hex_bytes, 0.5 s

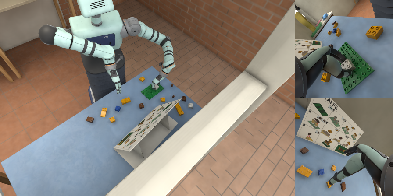R -130 910 685, 0 100 0, 36 0 -93, 81, tips 13 -10 103, 18 89 104, 3 89 105. L 127 1131 858, 0 100 -1, 74 0 67, 26, tips 13 -17 104, 17 -56 105, 4 -57 105. Camera 1156, 5 83 55, 100 -6 0

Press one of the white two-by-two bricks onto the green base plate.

8008008008008008000008008008008008008008008008008068048028008008007427EE96C8388056DE82B7FE72181C
